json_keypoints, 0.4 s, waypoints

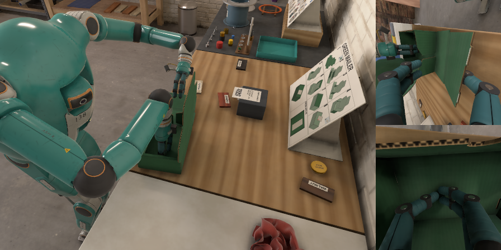R 435 -27 17, 0 4 -100, -2 100 4, 0, tips 0 -8 142, 12 8 144, -12 9 144. L 430 221 69, 2 -79 -61, -2 61 -79, 66, tips 0 43 145, 12 -40 147, -12 -40 146. Base. Camera 632 -620 742, -14 71 -70, 98 20 1
{"right": {"points": [434.5, -31.7, 136.7, 434.9, -37.0, 16.4, 434.6, -17.0, 17.2], "thumb": [0.0, -7.7, 142.0], "index": [11.5, 7.8, 144.2], "middle": [-11.5, 8.8, 144.3]}, "left": {"points": [427.8, 315.4, 142.6, 429.8, 247.3, 34.8, 431.2, 194.3, 102.9], "thumb": [0.0, 43.0, 145.4], "index": [11.5, -40.4, 146.8], "middle": [-11.5, -40.5, 146.5]}, "base": [0.0, 0.0, 0.000]}

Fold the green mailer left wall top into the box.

{"right": {"points": [434.7, -33.5, 127.9, 435.0, -54.0, 6.9, 434.2, -2.7, 9.2], "thumb": [0.0, -25.2, 149.0], "index": [11.5, 22.7, 149.7], "middle": [-11.5, 24.2, 150.3]}, "left": {"points": [430.3, 306.6, 170.8, 431.4, 238.5, 63.1, 432.6, 185.5, 131.1], "thumb": [0.0, 42.8, 145.5], "index": [11.5, -40.8, 146.8], "middle": [-11.5, -40.8, 146.5]}}
